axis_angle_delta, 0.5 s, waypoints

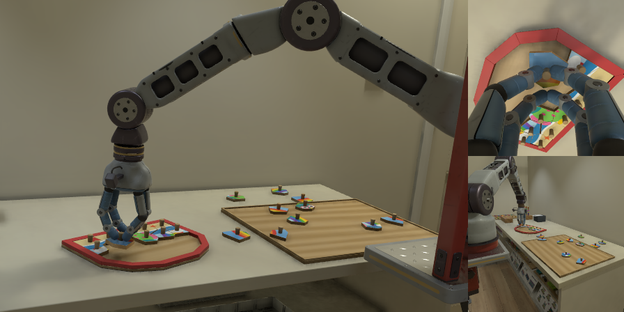R 688 566 58, 0 -1 -100, 66 75 -1, 6, tips 18 -10 146, 18 12 146, -18 7 146, -18 -4 146. Camera -450 1001 478, 84 -50 -20, -49 -87 9

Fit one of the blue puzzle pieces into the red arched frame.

position: 0.0 1.2 -0.2; rotation: 0.24 -0.02 0.97 2.0; gripper: 0.0; thumb: 0.0 1.0 -0.4; index: 0.0 -1.5 -0.6; middle: 0.0 -1.4 -0.6; ring: 0.0 1.4 -0.7
